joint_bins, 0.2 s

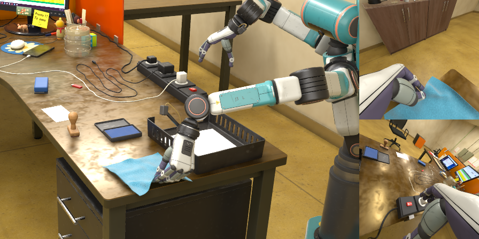R joints 127 14 -82 102 -105 97 -93, 547 79 171, 0 0 -100, 100 0 0, 93, tips 15 -10 122, 21 103 119, 4 105 123, -13 105 119, -28 101 98. L joints -13 111 8 68 88 -58 126, 556 729 35, 57 -2 -82, 45 -83 33, 0, tips 15 -41 124, 21 -55 121, 4 -51 125, -13 -48 119, -28 -50 106. Torso joints 144. Camera 166 2120 858, 22 -89 -41, -96 -26 5

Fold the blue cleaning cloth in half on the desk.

128 128 128 128 128 128 128 255 128 128 128 128 128 128 128 128 128 128 128 128 128 128 128 115 149 127 128 123 117 136 0 128 130 128 128 127 128 128 128 128 128 128 128 128 128 128 128
